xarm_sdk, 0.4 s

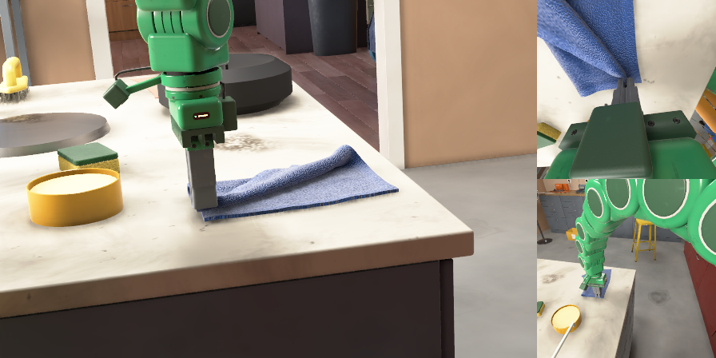R 474 557 775, 0 0 -100, 7 -100 0, 4. Camera 406 -462 1083, 14 95 -28, 98 -16 -7
arm.set_servo_cartesian([474.4, 557.4, 774.9, -179.7, -0.2, 3.8])
arm.set_gripper_position(36)

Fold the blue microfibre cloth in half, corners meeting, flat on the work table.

arm.set_servo_cartesian([475.5, 549.1, 776.9, -179.8, -0.1, 3.6])
arm.set_gripper_position(277)
